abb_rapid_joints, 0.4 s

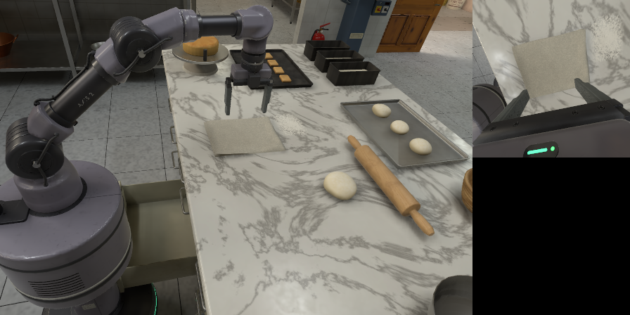R joints 77 44 49 -33 106 -110, 165 -565 1015, 0 0 -100, 0 -100 0, 110. Torso joints 28. Camera -628 -283 1533, 72 -24 -65, -25 -97 9
MoveAbsJ [76.6,43.6,49.0,-33.3,105.9,-110.2], vmax, fine, tool0;
g_MoveTo 109.9;
Set_torso [27.8];

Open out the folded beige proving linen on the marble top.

MoveAbsJ [77.1,48.4,55.2,-26.7,90.9,-104.1], vmax, fine, tool0;
